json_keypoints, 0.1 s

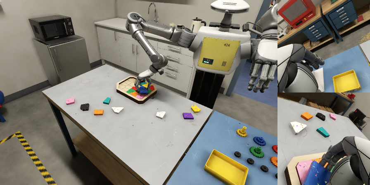R 425 -414 926, 6 -1 -100, 45 -89 3, 46, tips 13 19 134, 26 82 135, 7 81 135, -11 47 60. L 616 117 1240, 0 0 -100, -100 0 0, 104, tips 9 10 133, 25 -112 135, 7 -113 135, -11 -113 131. Base. Camera 1261 -58 1543, -74 -34 -58, -42 91 0
{"right": {"points": [417.5, -413.7, 1045.9, 410.3, -384.9, 925.0, 440.0, -443.9, 927.2], "thumb": [13.4, 19.0, 133.9], "index": [25.9, 81.5, 135.1], "middle": [6.5, 81.1, 135.3], "ring": [-10.7, 46.7, 60.4]}, "left": {"points": [616.1, 117.4, 1359.7, 553.9, 117.3, 1239.8, 677.6, 117.4, 1239.5], "thumb": [8.8, 9.9, 133.1], "index": [24.9, -112.4, 134.9], "middle": [6.5, -112.6, 135.3], "ring": [-11.3, -113.2, 131.3]}, "base": [0.0, 0.0, 0.000]}

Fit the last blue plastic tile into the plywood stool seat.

{"right": {"points": [412.1, -478.8, 1045.3, 405.4, -462.4, 923.9, 442.3, -497.7, 927.9], "thumb": [14.4, 34.0, 131.0], "index": [24.7, 75.9, 134.5], "middle": [6.6, 73.2, 133.2], "ring": [-10.6, 46.0, 60.8]}, "left": {"points": [615.6, 116.6, 1359.9, 553.5, 116.7, 1240.0, 677.2, 116.8, 1239.8]}}
